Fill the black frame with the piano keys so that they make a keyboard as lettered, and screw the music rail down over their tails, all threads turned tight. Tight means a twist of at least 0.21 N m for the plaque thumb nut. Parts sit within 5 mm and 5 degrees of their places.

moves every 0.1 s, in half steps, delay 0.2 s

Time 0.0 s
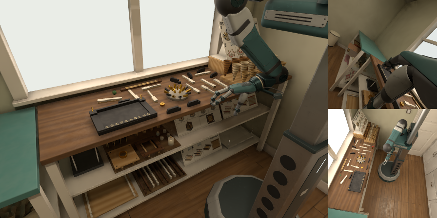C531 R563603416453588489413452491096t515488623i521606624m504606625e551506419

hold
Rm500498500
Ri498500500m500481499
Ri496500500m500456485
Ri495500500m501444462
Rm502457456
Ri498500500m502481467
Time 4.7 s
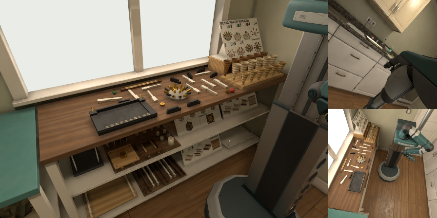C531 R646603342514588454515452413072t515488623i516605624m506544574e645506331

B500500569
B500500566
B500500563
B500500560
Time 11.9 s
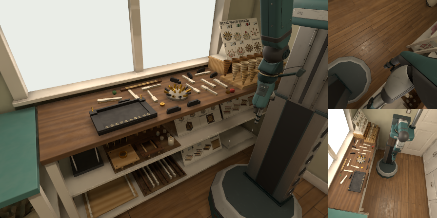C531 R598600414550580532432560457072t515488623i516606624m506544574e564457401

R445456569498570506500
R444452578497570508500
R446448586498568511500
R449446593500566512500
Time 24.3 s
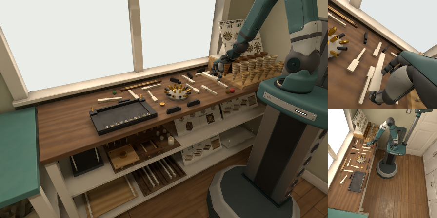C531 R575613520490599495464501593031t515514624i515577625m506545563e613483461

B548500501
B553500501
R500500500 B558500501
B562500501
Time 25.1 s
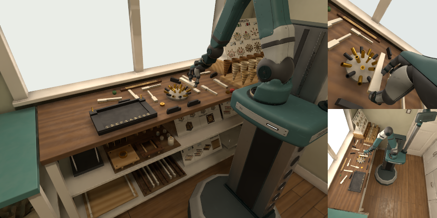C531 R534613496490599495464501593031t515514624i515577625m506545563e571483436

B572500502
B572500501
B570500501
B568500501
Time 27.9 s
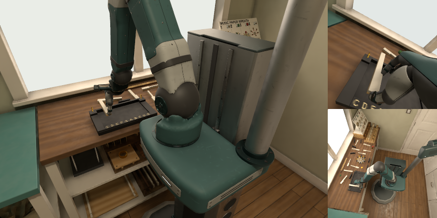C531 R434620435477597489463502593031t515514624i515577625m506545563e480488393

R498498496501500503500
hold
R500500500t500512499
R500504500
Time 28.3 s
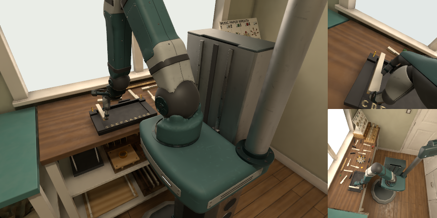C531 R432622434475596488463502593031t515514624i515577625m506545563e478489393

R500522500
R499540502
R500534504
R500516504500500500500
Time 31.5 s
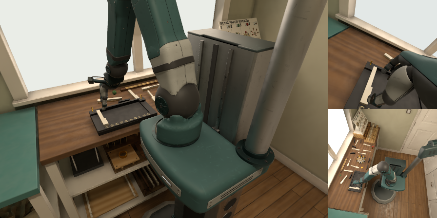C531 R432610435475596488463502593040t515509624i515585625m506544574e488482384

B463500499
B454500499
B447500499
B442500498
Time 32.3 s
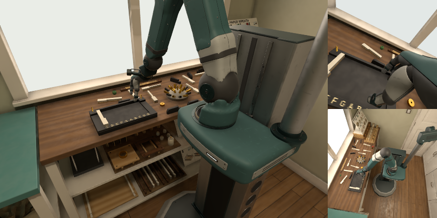C531 R469610457475596488464502593040t515509624i515585625m506544574e525482407

B433500498
B436500498
B439500498
B444500499
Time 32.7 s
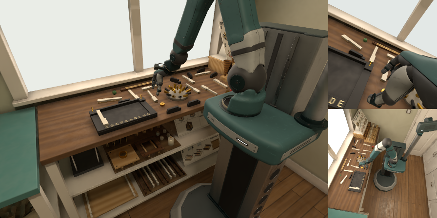C531 R495609473475596488464502593040t515509624i515585625m506544574e550482422

B451500499
B459500499
B468500499
B477500499
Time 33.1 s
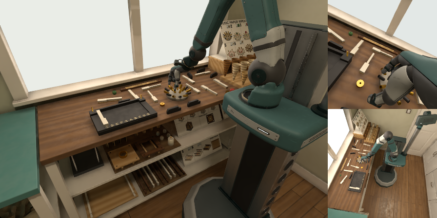C531 R514609485475596488465502593040t515509624i515585625m506544574e569482433

B486500500
hold
hold
hold
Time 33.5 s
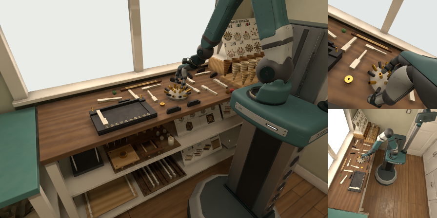C531 R520609488475596488465502594040t515509624i515585625m506544574e575482437

hold
hold
hold
R509502531503504499500t500497500i500503500
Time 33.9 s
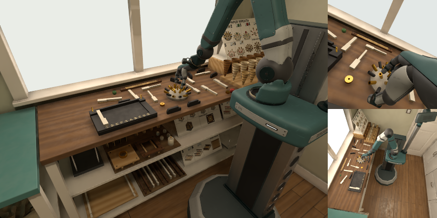C531 R520609488475596488465502594040t515509624i515585625m506544574e575482437

R520506567505508496500t500488500i500512500
R525508591506508494500t500488500
R527510600508508495500
R530508602509508496500
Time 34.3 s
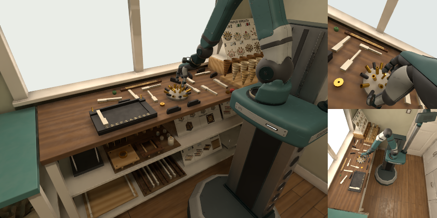C531 R523611500477597492469500595054t515500625i515595626m506544574e574484442

R534508604509508494500
R534508607509506494500
R533510606509506494500
R533510606509506494500
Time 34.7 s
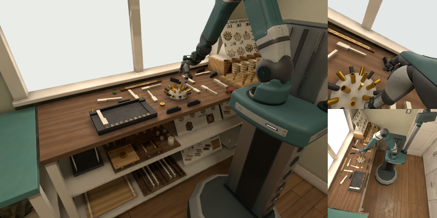C531 R529613523480598499474496596058t515497624i515597625m506544574e574490453

R533508606509504494500
R534508604509502494500
R533508606507502493500
R531510605507502493500
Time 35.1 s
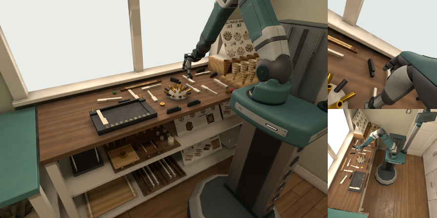C531 R535615545485599505477492597058t515497624i515597625m506544574e575497464

R531510605509500494500
R532508603510500492500
R532510603507500493500
R530518599507500493500
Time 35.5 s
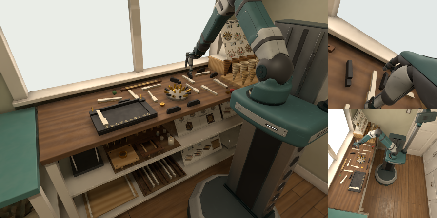C531 R542617568491599509477489597058t515497624i515597625m506544574e576508475

R526528590507498493500
R517542560
R511552528504500498500
R505536510
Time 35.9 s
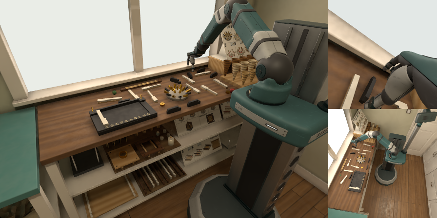C531 R547623586496599512475487596058t515497624i515597625m506544574e577522485

hold
hold
hold
R499520497
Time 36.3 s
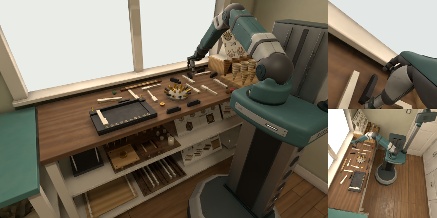C531 R547628588496599513475486596058t515497624i515597625m506544574e577526487

R499540497501502503500
R499540497
R500530500
R500516500
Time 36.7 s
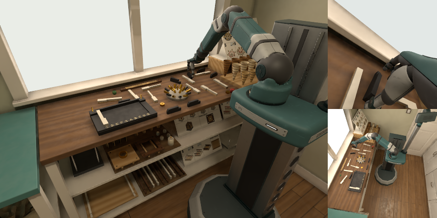C531 R547634587496599514476486596058t515497624i515597625m506544574e577529488

R500506500
hold
Rt500512500i500488500
hold
Rt500505500i500497500
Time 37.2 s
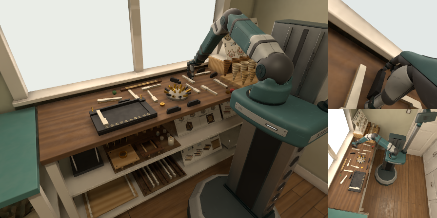C531 R547636587496599514476486596058t515497624i515597625m506544574e577531489

Rt500502500i501498500m500500499
Rt500506500i501494500m500500497
Rt501508500i501491500
Rt500509500i500492500m500500497
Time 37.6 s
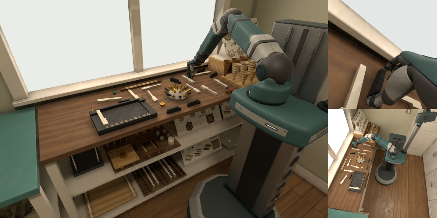C531 R547636587496599514476486596046t515505625i515589626m506544574e577531489

Rt500510500i500491500m500500497
R501488498m500500497
R501466498m500500497
R498440492t501509500m500500497
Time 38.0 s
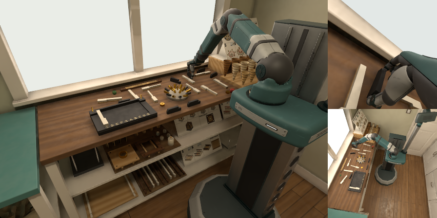C531 R547636587496599514476486596044t515506624i515587625m506544570e577530489

R496418481500498500500
R492414460500496500500m500500497
R487426435498494499500
R482446416498494499500
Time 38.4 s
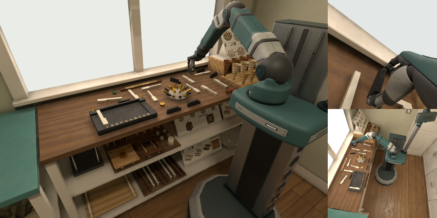C531 R547622584495599514476485596044t515506624i515587625m506544566e578517482

R480462405498492499500m500501498
R480476397498492499500
R479486395498490499500
R477494394498490499500
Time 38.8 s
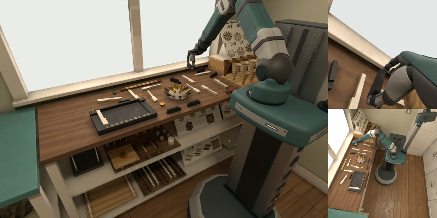C531 R543611566495599514470485594045t515506624i515587625m506544564e578501470

R477498394497490501500
R477500394497488501500
R477502394498486499500
R476502395500486500500
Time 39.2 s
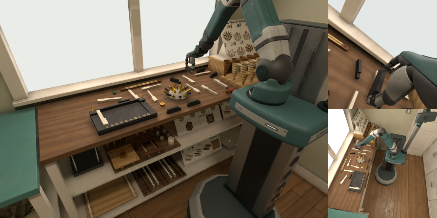C531 R539609543494599513463485592045t515506624i515587625m506545563e577492458

R475502397499486502500
R478500408497488501500
R481500424498488499500
R487502449498492499500
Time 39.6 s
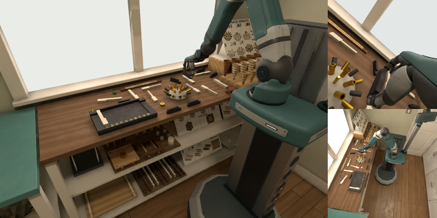C531 R535610521492599513454485588045t515506624i515587625m506545563e577486449

R493502477
hold
hold
hold
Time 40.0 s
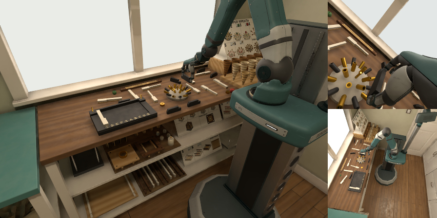C531 R533610512492599512450486586045t515506624i515587625m506545563e577485446

R498500499500500500500 B502500500
B508500500
B517500500
B526500500
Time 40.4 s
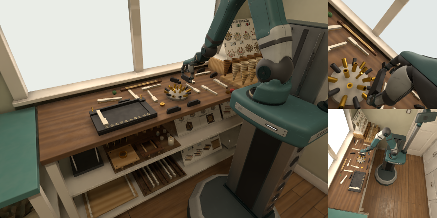C531 R532610511492599512450486586045t515506624i515587625m506545563e575485445

B534500501
B542500501
B549500501
B555500502
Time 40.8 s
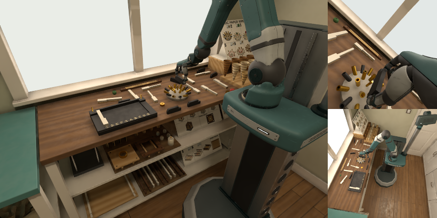C531 R519610504492599512450486586045t515506624i515587625m506545563e563485438

B560500502
B564500501
B567500501
B569500502
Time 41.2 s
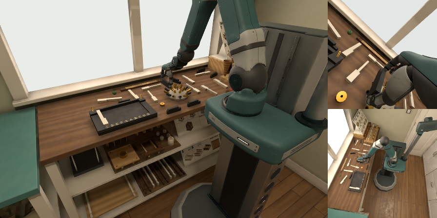C531 R497610490492599512450486585045t515506624i515587625m506545563e541485424

B570500502
B569500502
B567500501
B564500501
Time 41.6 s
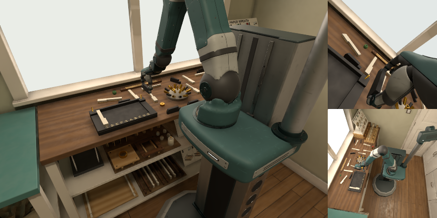C531 R470610474492599512450486585045t515506624i515587625m506545563e515485409

B560500501
B555500501
B549500501
B542500501
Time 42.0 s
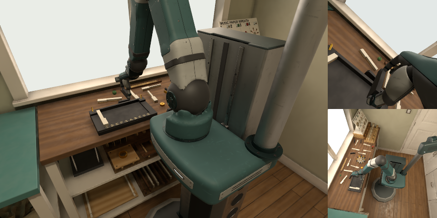C531 R447610460492599512449486585045t515506624i515587625m506545563e492485395

B534500501
B525500501
B517500500
B508500500
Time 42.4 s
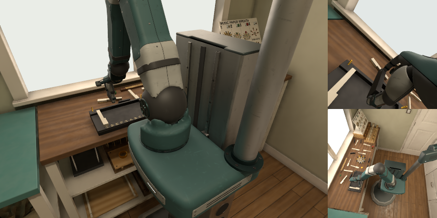C531 R433610452492599512449486585045t515506624i515587625m506545563e479485387

hold
hold
hold
hold
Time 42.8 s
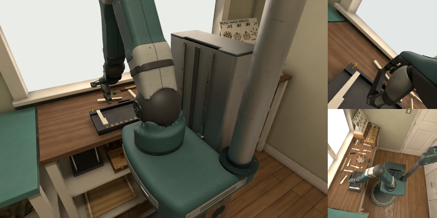C531 R432610451492599512449486585045t515506624i515587625m506545563e477485385

R485522490498500503500
R475544484497500505500
R475554487497500505500
R485552490
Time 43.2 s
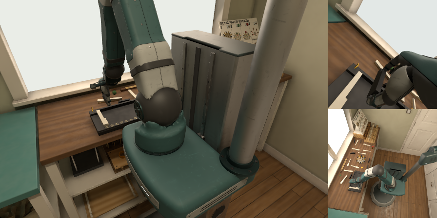C531 R429614449490599510449486585045t515506624i515587625m506545563e474488389

R494532494
hold
hold
hold
